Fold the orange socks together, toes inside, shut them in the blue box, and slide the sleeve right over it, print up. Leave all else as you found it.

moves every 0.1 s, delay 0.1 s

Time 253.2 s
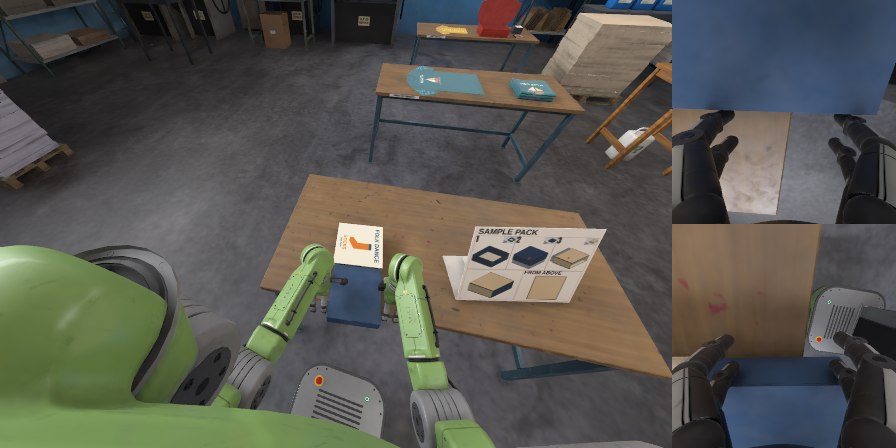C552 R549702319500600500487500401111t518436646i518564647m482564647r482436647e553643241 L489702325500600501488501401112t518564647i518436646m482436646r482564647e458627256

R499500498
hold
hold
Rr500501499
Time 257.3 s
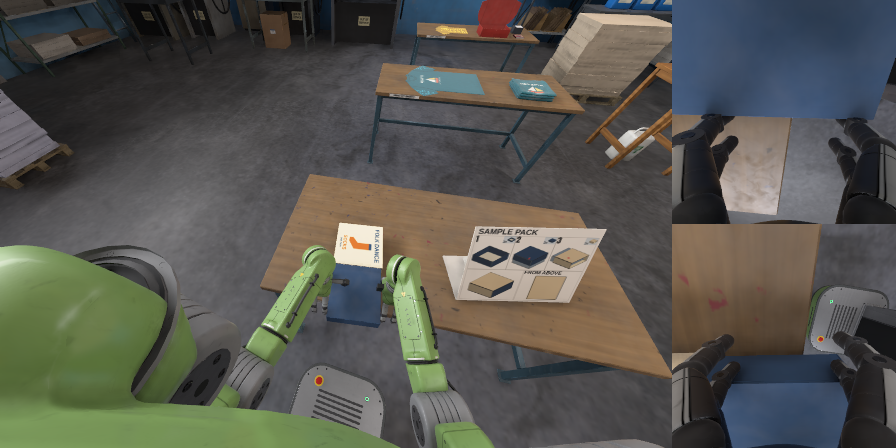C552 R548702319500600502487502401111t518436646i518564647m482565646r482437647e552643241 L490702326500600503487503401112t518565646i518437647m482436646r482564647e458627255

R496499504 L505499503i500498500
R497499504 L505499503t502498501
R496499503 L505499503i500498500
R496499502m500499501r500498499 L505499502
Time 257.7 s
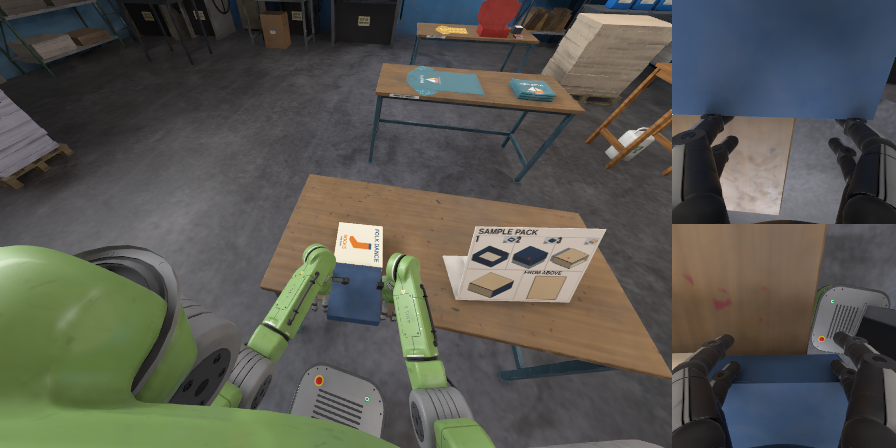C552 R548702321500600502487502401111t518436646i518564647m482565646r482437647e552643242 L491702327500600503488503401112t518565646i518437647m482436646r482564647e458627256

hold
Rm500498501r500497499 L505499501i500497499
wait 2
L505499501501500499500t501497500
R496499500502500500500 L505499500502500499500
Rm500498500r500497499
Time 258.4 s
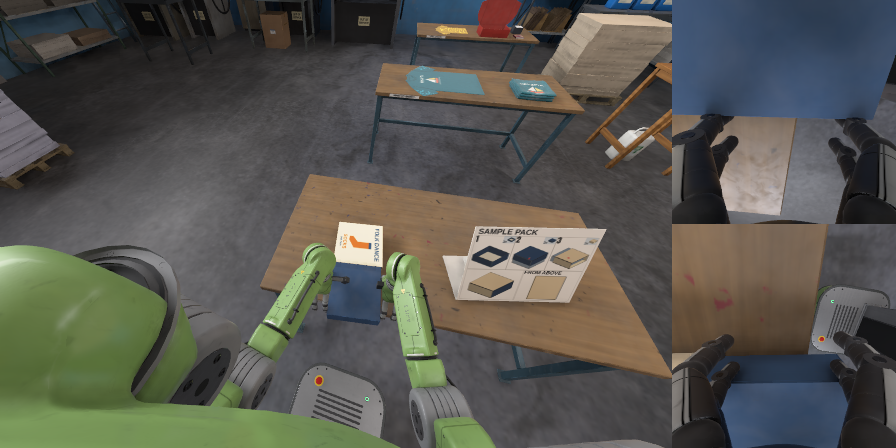C552 R548702321500600502487502401111t518436646i518564647m482564647r482436647e552643243 L491702328500600503487503401112t518564646i518436647m482436646r482564647e458627257

L505499500502500499500t502498501
R496499500502499500500 L505498500502500499500
R496499501 L504499500502500499500
R496499502 L505499502
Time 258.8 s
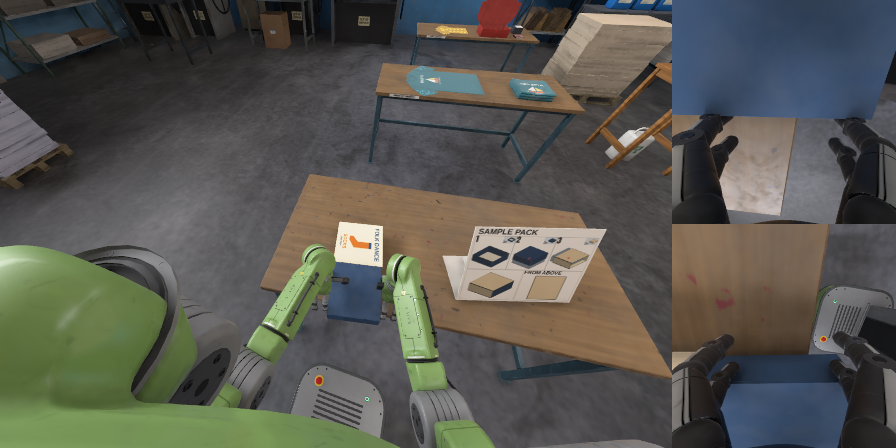C552 R548702321500600504488504401111t518436646i518564647m482564646r482436646e552643241 L491701327500600504487504401112t519563647i518436646m482436646r482564647e458628256

R496499502501500500500 L505499503
R496499503 L505499504
R496499503 L505499504
R497499503 L505499503t501499501
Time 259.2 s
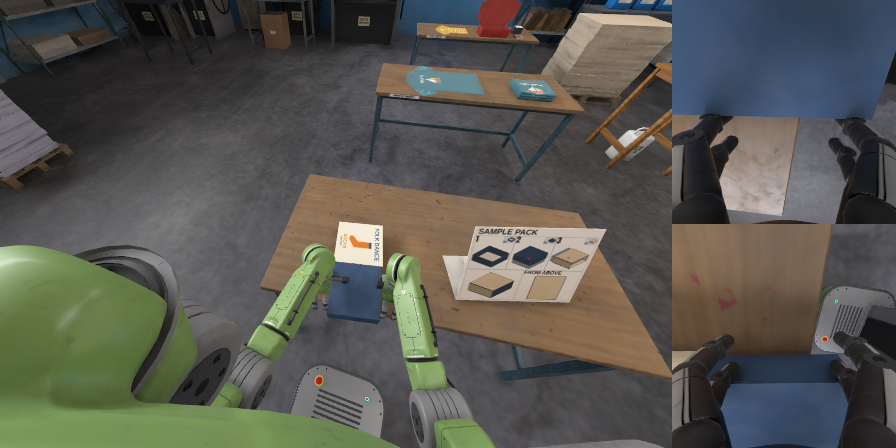C552 R548702322500600504487504401111t518436646i518564647m482564646r482436646e552643242 L491702328501600505487505401112t519564647i518436646m482436646r482564647e458628256

R496499503m500499501 L505499503
R496499504 L505499503
R496499504 L505499504t501498500i500498500
R497499504 L505499504
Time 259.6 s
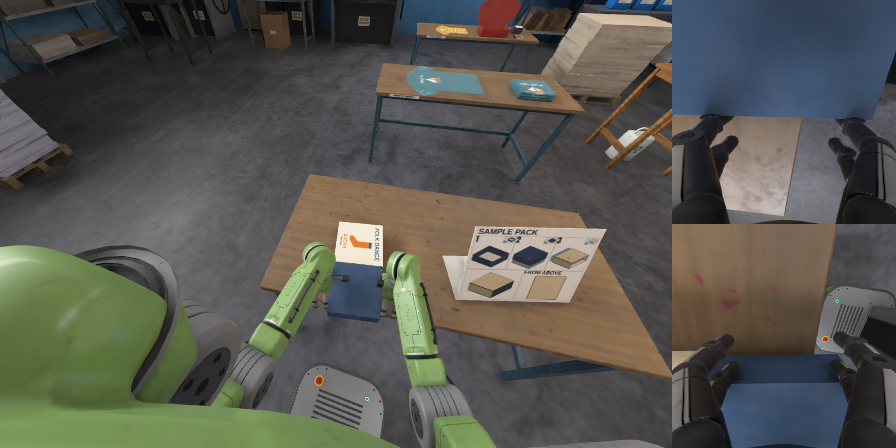C552 R548702323500600504487504401111t518436646i518564647m482564647r482436647e552643243 L491701330501600505487505401112t518564647i518436647m482436646r482564647e459628257

R497499503 L505499503
R496499502
L504499501i500499499
hold
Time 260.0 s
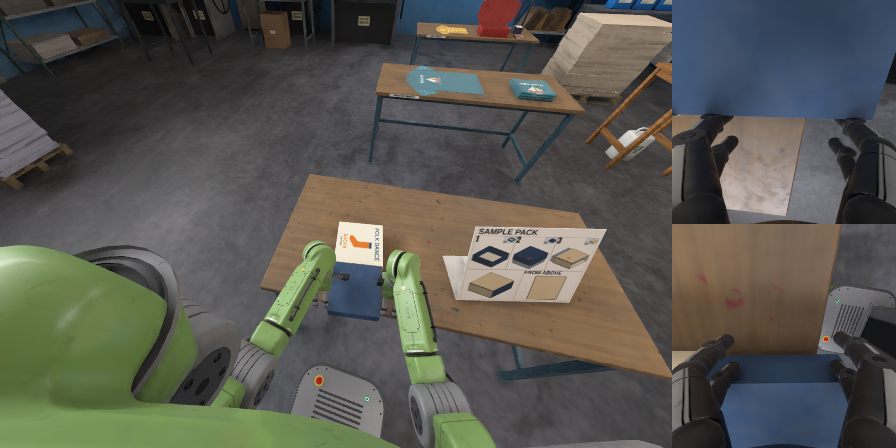C552 R549702324500600504487504401111t518436646i518564647m482564647r482436647e552642244 L491701331501600505487505401112t518564647i518436647m482436646r482564647e459628258

Rm500498500
hold
R496499501 L505499501
R496499502r500498500 L505499502
R496499503500500500500 L505499503
R496499503 L505499503i500498500
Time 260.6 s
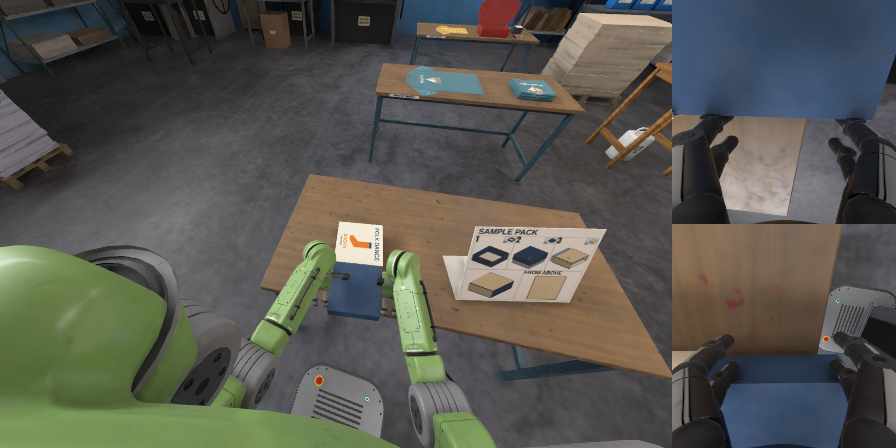C552 R549702325500600504487504401111t518436646i518564647m482564646r482436647e552642245 L491701331501600505487505401112t518564647i518436646m482436646r482564647e459628259

R496500503 L505499503500500500500
R496500503 L505499503
R497499504500499500500 L505499503
R497499503 L505499503
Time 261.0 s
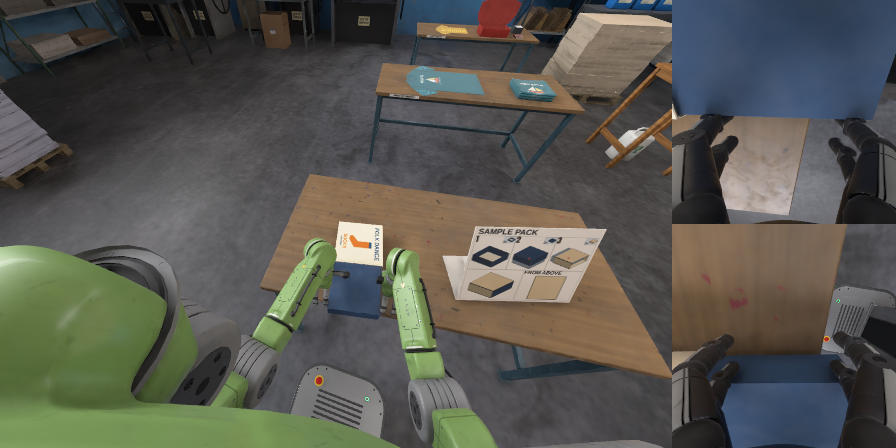C552 R549702326500600503487504401111t518436646i518564647m482564646r482436647e552642246 L491701333500600504487504401112t518564647i518436647m482436646r482564647e460628261

R496499502500500500500r500498499 L506499503
R496499502 L505500502500500499500
Lt502498500i500498499
hold
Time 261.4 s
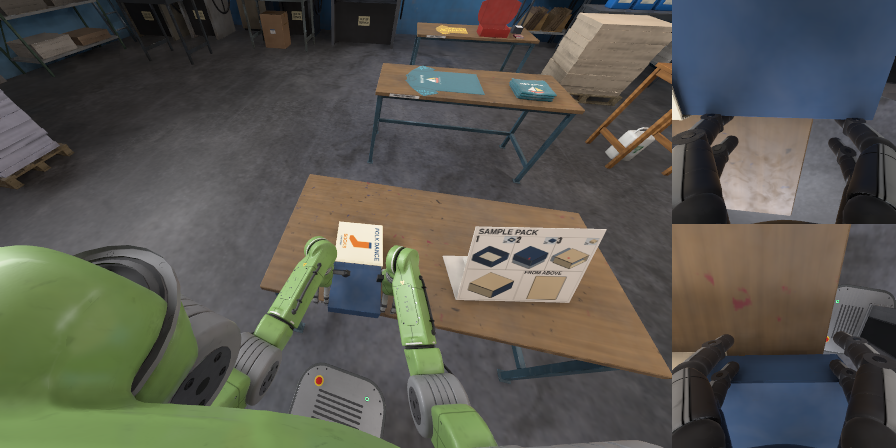C552 R549702327500600502487503401111t518436646i518564647m482564646r482436647e552642248 L491702334500600503487503401112t518564647i518436647m482436646r482564647e461628262

Rm500499501
L505499500t502499500
R496500500500500501500 L504499500
R499499499 L499497500500500500500
R503498498 L494495500499500500500
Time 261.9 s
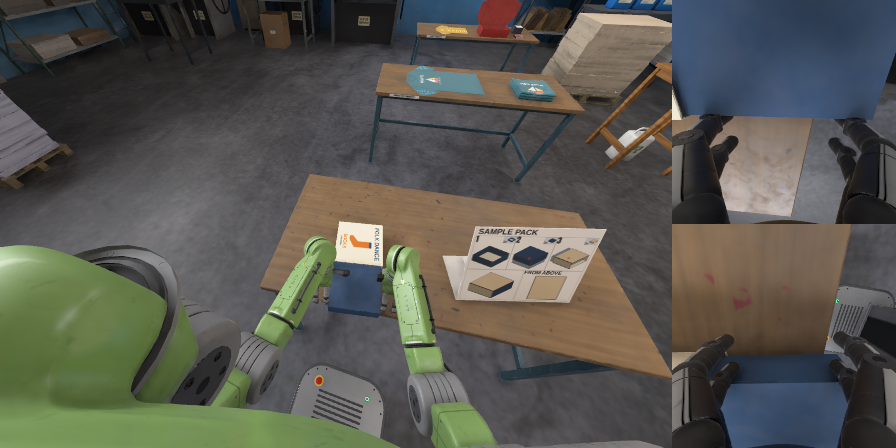C552 R549702327500600502487502401111t518436646i518564647m482564647r482436647e552642248 L491702334501600503487503401112t519563646i518436646m482436646r482564647e461628262

R507496498499500500500m500499500 L492489499499501501500i500499500
R509493498498500500500m500500499r500501500 L493482497499503501500t499500500i500501500
R507488499m500501499 L497474495499505501500t498501500
R503484501 L501472493499507500500
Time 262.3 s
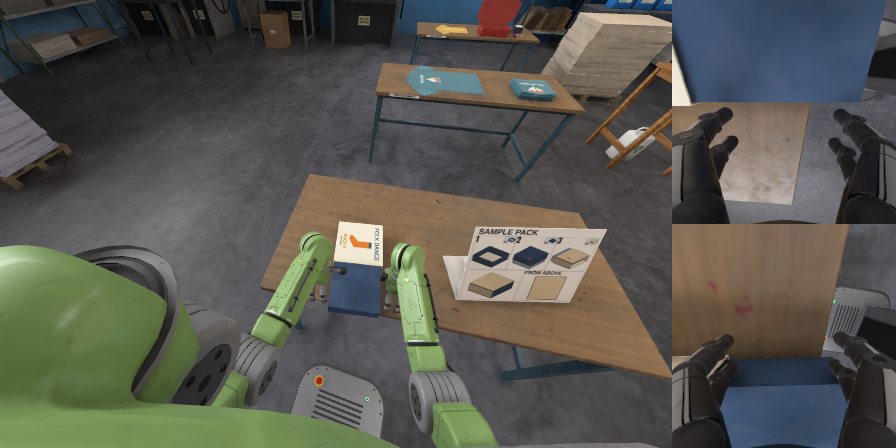C552 R552700327499600500487500401111t518436646i518564647m482563647r482435646e553641248 L488696333500600501484501401112t520563646i518435646m482436646r482564647e460626261

R501481502m500501500 L504480491500511500500
R500479503 L505491490500514500500
R501482504 L506496490499515500500
R501488505 L507497489499516500500
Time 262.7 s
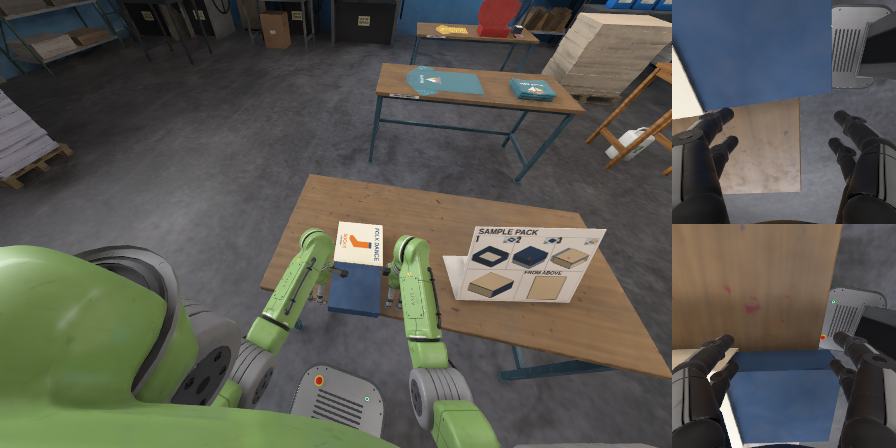C552 R552692328499600501487500401111t518436646i518564647m482564647r482435646e553639250 L490689330500600501467501406112t518564646i518436646m482436646r482564647e459624258

R500493507 L509498488500516500500
R499495509 L510499488500516500500
R498497511 L510499487500516500500
R497497514 L511499486500516500500
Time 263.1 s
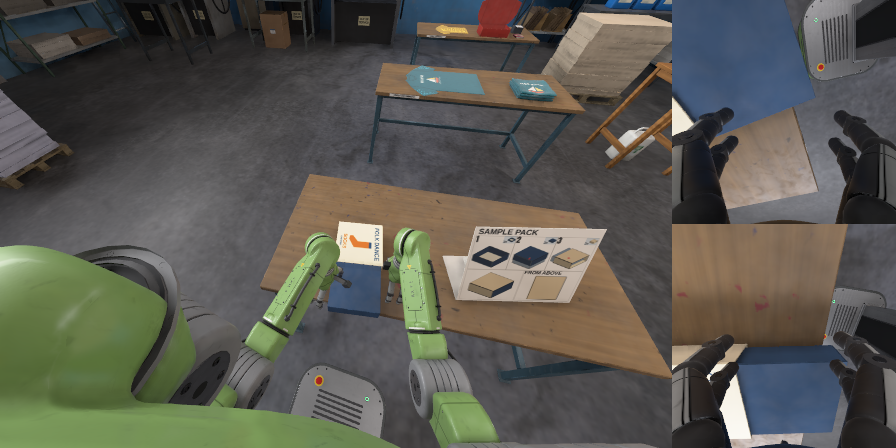C552 R552689331499600500487500401111t518436646i518564647m482564647r482435646e553638254 L493688325500600501448501415112t518564646i518436646m482436646r482564647e458624256

R496497516 L511499487500515500500
R496497518 L511499487500516500500
R496498519 L510499487500516500500
R495498520 L510499487500516500500
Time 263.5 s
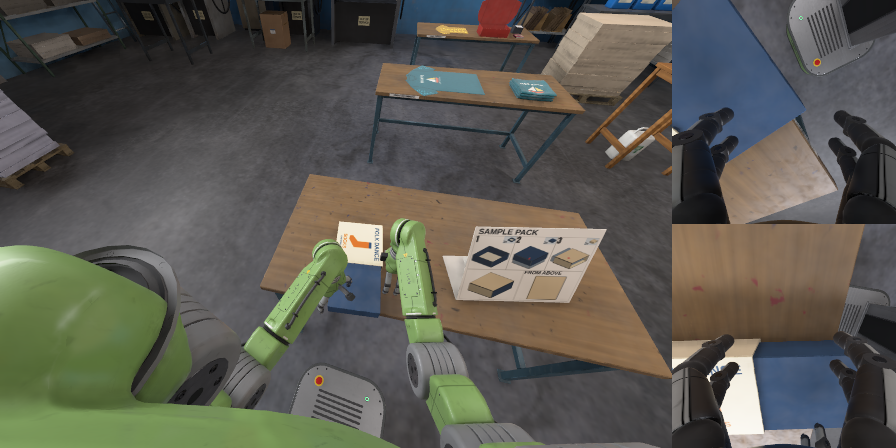C552 R550688339499600500487500401111t518436646i518564647m482564647r482435646e552635261 L499688319500600501427501432112t518564646i518436646m482436646r482564647e457624254

R495498521 L511500487500516500500
R496498520 L511500486500516500500
R496498519 L511501484501515500500
R495499518 L512501483501515500500
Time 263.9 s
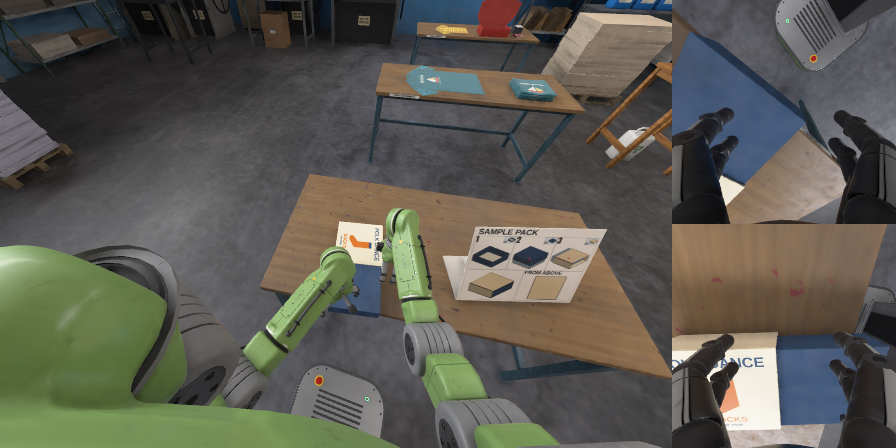C552 R548688348499600500487499401111t518436646i518564647m482564647r482435646e551632270 L503688314500600502413501451112t518564646i518436646m482436646r482564647e455624253

R495499518 L512501483501516500500
R496499517 L512501484501516500500
R496500516 L512502485501516500500
R496501516 L512502485501516500500
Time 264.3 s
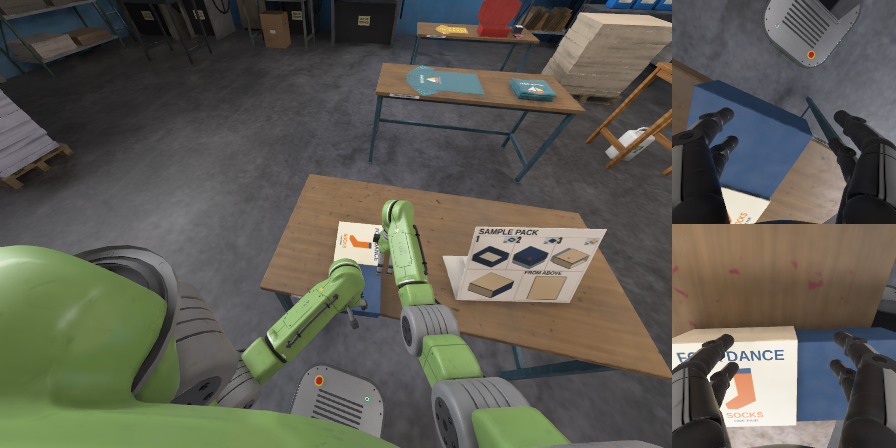C552 R546688356499600500487499401111t518436646i518564647m482564647r482435646e551628278 L509688307500600504404501473112t518564646i518436646m482436646r482564647e453625251

R496500517 L511503486502516500500
R496501517 L510503487501516500500
R496501516 L508503490501516500500
R496502516 L507505492501515500500
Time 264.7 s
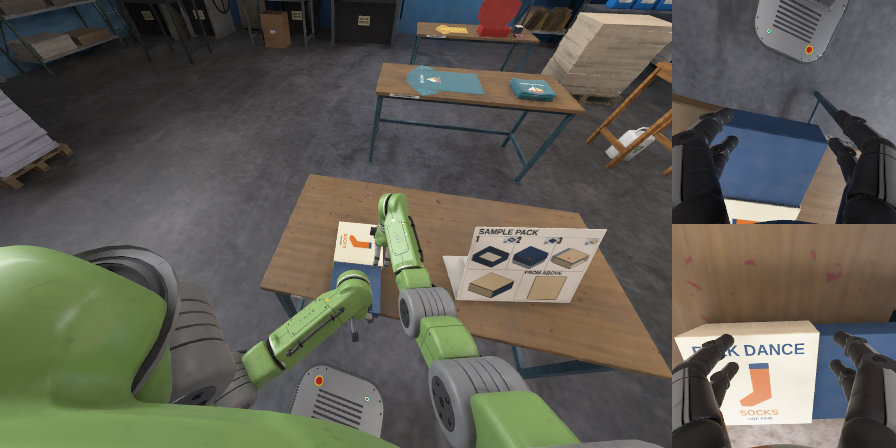C552 R545688363499600500487499401111t518436646i518564647m482564647r482435646e549623286 L513690302501600506400501494112t518564646i518436646m482436646r482564647e452626251

R496502516 L506510494502510500500
R496503516 L505516496503506500500
R496502515 L503523498503503499500
R497502513 L501527498503502499500
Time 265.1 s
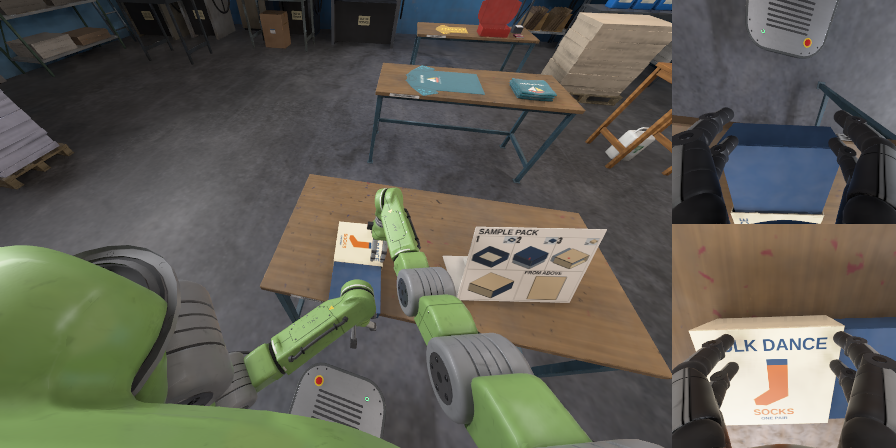C552 R543690372499600500487499401111t518436646i518564647m482564647r482435646e548615294 L515696300501600509401500511112t518564646i518436646m482436646r482564647e451628252

R498501510 L501523498
R498500505 L501516498
R499500502 L500507499501500499500
L500502499
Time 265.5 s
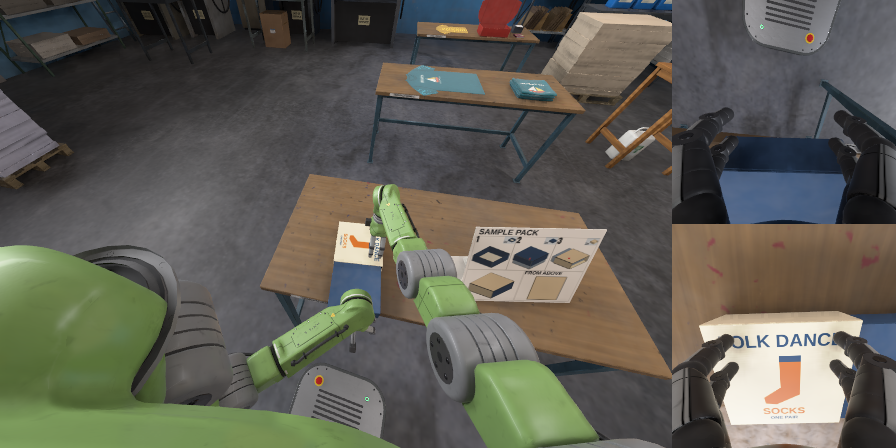C552 R542691375499600500487500401111t518436646i518564647m482564647r482435646e547607300 L516704300502599511401501512112t518564646i518436646m482436646r482564647e451630252

hold
R500498498
hold
hold
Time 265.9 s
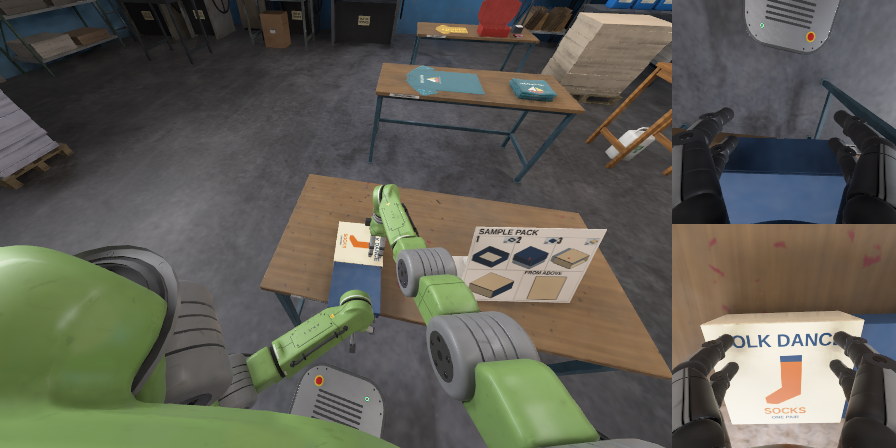C552 R542691376499600500487500401111t518436646i518564647m482564647r482435646e547607301 L516705300503599512401501513112t518564646i518436646m482436646r482564647e450631252

hold
hold
R501499497
hold
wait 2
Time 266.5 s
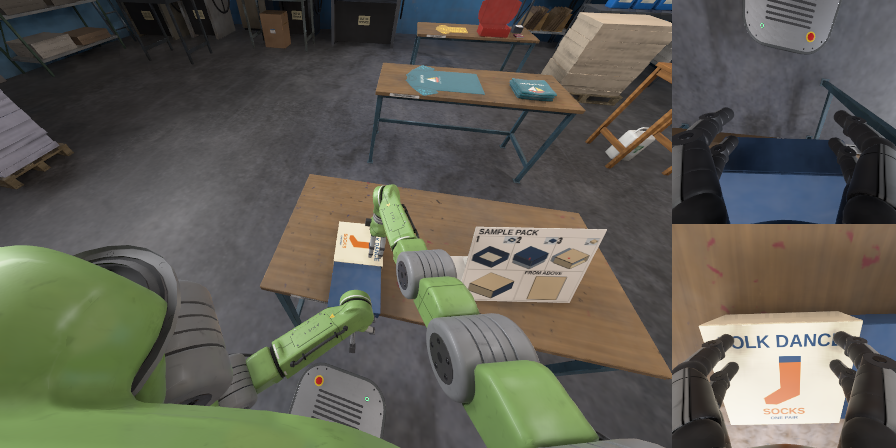C552 R542691375499600500487500401111t518436646i518564647m482564647r482435646e547608300 L516705300503599512401501513112t518564646i518436646m482436646r482564647e450631251

R501501499
R500504499
R500506498
R500506498
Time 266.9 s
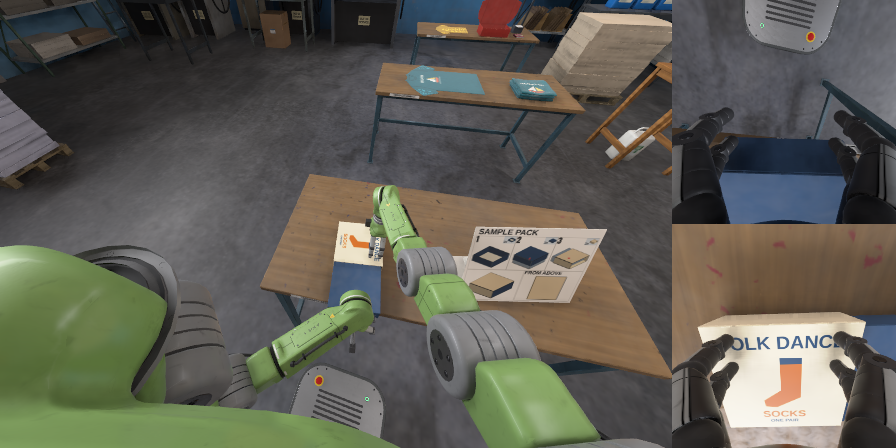C552 R542692376499600500487500401111t518436646i518564647m482564647r482435646e547606301 L516705300503599512401501513112t518564646i518436646m482436646r482564647e450631251

R500505498
R500505498
hold
L500500499
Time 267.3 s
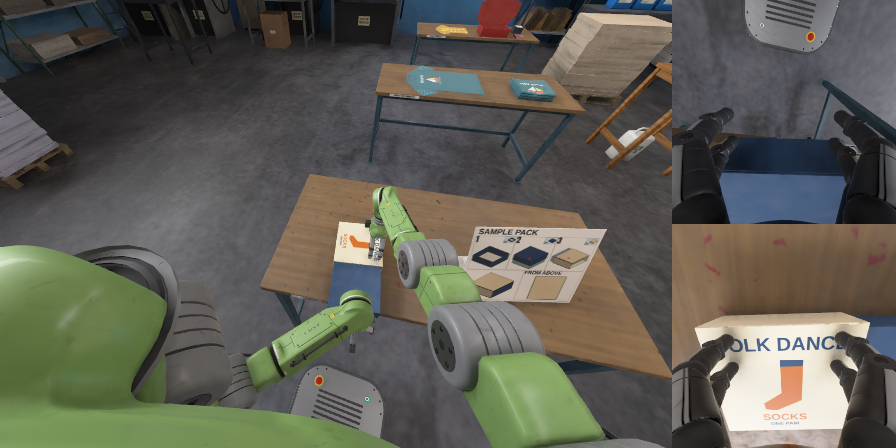C552 R542694376499600500487500401113t518436646i518565646m482565646r482435646e547602304 L516705300503599512401501513112t518564646i518436646m482436646r482564647e450631252

hold
R501505497
hold
Rt500499500i500498501r500501501
Rm500498501
hold
Ri500497501
Re500491505
R500505497500500500500t500501500 L500500502
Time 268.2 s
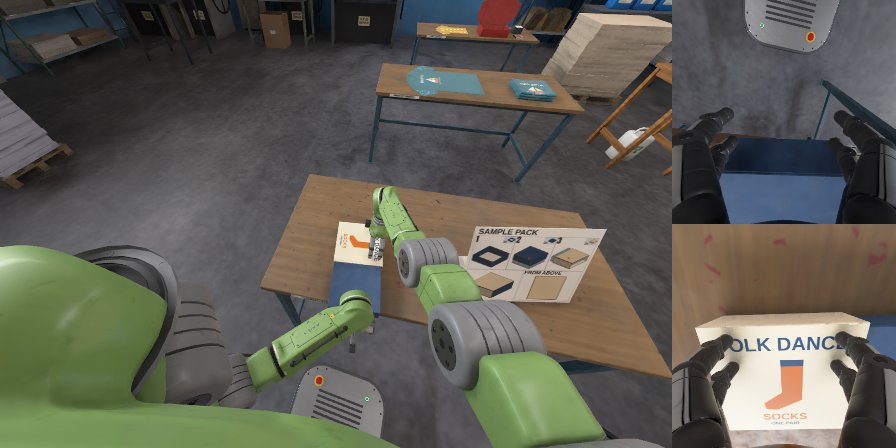C552 R542694376499600500487500401114t518435646i518565647m482565647r482436647e547602304 L516705300503599512401501513112t518564646i518436646m482436646r482564647e450631252

L501500503
Ri500497500m500498500 L501500504
R501506497 L501499505501500501500
R501505497i500496500m500497500 L501500506
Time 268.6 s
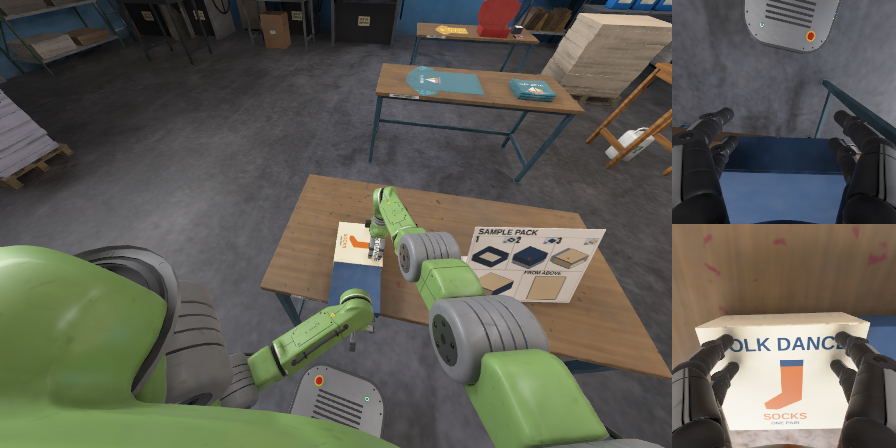C552 R542694376499600500487500401113t518436646i518565647m482565647r482436647e547599306 L516705301503599512401501513112t518564646i518436646m482436646r482564647e451631252

Ri500496501 L502500505
Rm500497501r500502500 L501500505
L501500505
Ri500495502 L502500506
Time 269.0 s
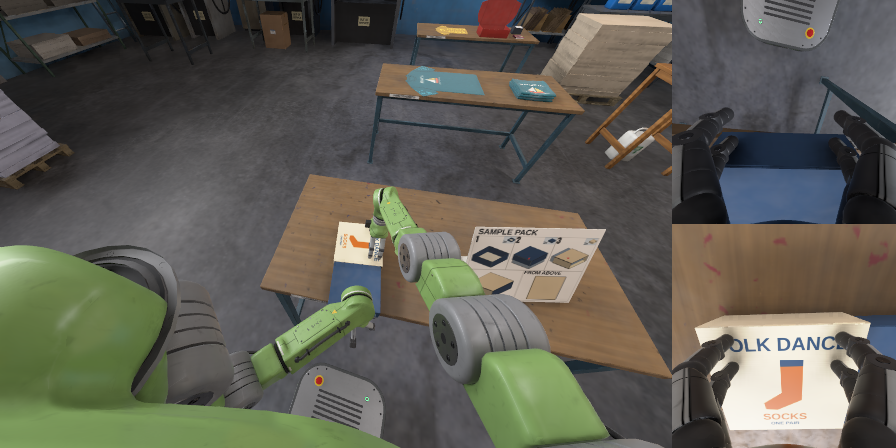C552 R542694377499600500487500401113t518436646i518565646m482565646r482436647e547599306 L516705304502599513401500513112t518564646i518436646m482436646r482564647e453631253

R500504497e500497502 L502499506501499500500r500500499
Rm500496501r500502501 L501499505
L501500505
R500505497e501510496 L501500505m500500501
